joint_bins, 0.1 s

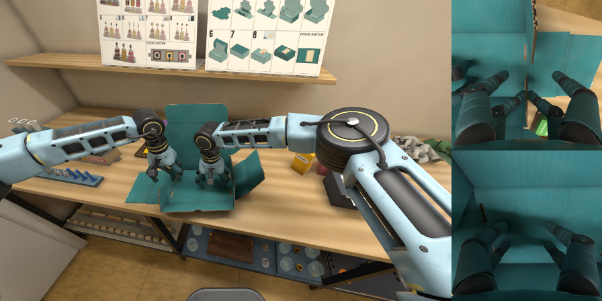R joints 102 1 -113 75 108 -71 -23, 472 47 17, 0 0 -100, -3 100 0, 58, tips 18 -37 131, 19 37 131, -19 37 131, -19 -37 131. L joints 98 50 -100 104 -87 85 145, 474 202 58, 2 0 -100, -2 100 0, 67, tips 19 47 131, 19 -36 133, -19 -6 130, -19 6 131. Torso joints 572. Base. Head 0 43. Camera 133 1 497, 73 0 -68, 0 -100 0

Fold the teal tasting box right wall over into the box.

128 128 128 128 128 128 128 138 128 128 128 128 128 128 128 128 128 128 128 128 128 128 128 128 128 128 128 154 128 128 128 128 128 128 128 128 128 128 128 128 128 128 128 128 128 128
